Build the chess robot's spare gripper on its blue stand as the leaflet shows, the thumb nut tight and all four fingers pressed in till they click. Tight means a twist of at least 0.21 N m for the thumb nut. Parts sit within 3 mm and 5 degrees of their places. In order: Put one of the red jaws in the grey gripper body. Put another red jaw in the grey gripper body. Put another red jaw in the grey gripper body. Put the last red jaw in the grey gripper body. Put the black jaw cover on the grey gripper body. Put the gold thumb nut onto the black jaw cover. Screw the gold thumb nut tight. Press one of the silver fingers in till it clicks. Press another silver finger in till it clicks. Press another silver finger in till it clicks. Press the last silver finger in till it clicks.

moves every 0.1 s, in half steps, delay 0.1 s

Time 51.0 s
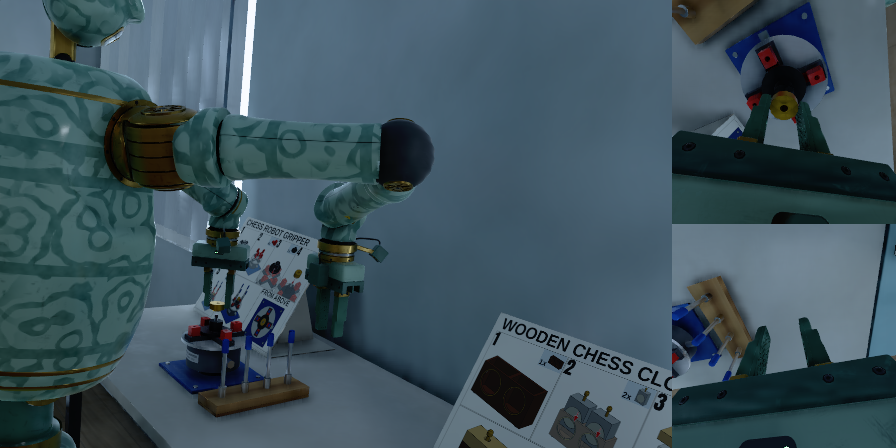C507 R506584540500600500561500421035e523502475 L447592592500600500400500503031e383511614

hold
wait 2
L498500499500498500500
hold
hold
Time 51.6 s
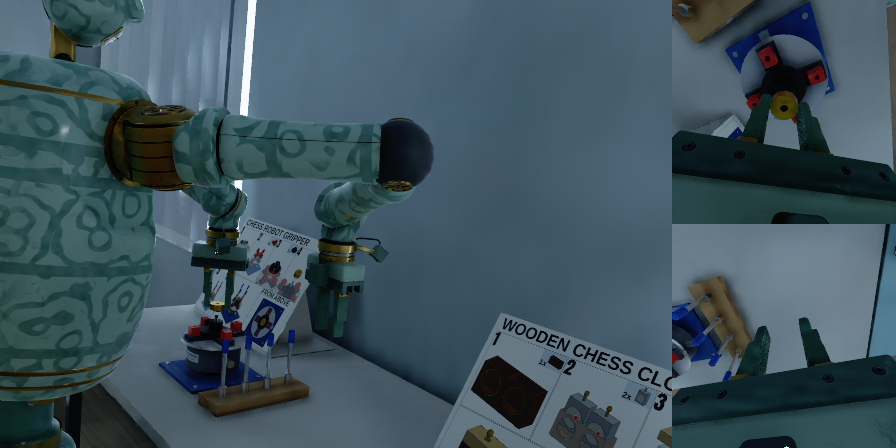C507 R506584540500600500561500421035e523502475 L447592592500600500400500502031e383511614

L498498499
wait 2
L498504499
L499508497
L500510500
L499510502
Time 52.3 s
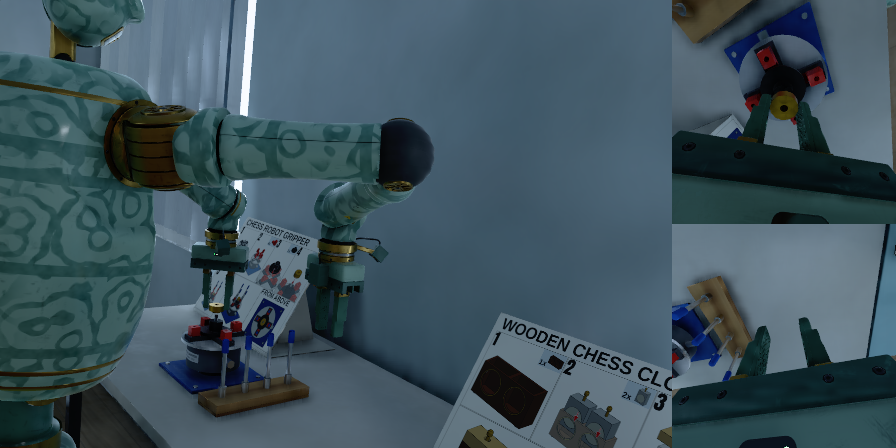C507 R506584540500600500561500421035e523502475 L447593592500600500400500502031e383512614

L497510501
L498510499
L498508499
L498508499
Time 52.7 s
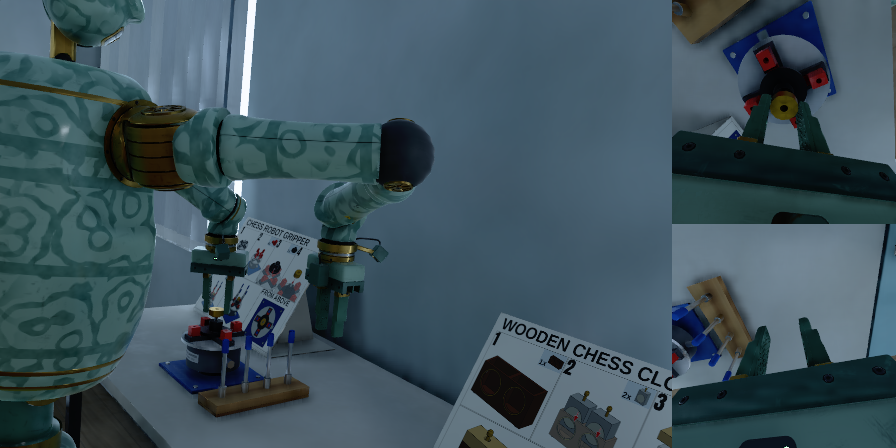C507 R506584540500600500561500421035e523502475 L447595592500600500400500502031e384513614

L498506499
hold
hold
L498502499500516500500
